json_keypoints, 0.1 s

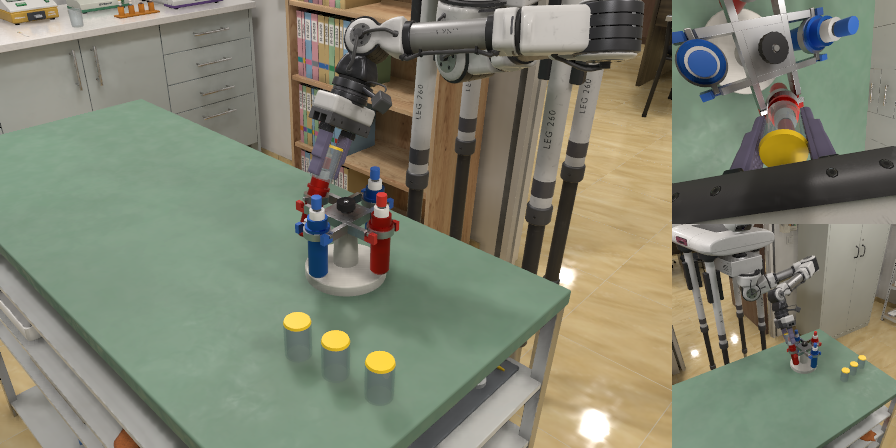R 633 -67 165, 48 -6 -87, 87 -11 49, 38. Base. Camera 1400 506 608, -71 -50 -50, -58 81 0
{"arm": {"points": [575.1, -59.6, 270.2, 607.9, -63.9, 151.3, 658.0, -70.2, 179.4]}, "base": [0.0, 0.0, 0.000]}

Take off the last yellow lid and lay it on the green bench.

{"arm": {"points": [577.6, -60.0, 272.8, 611.6, -64.4, 155.3, 654.0, -69.7, 177.6]}, "base": [-0.2, 0.1, 0.000]}
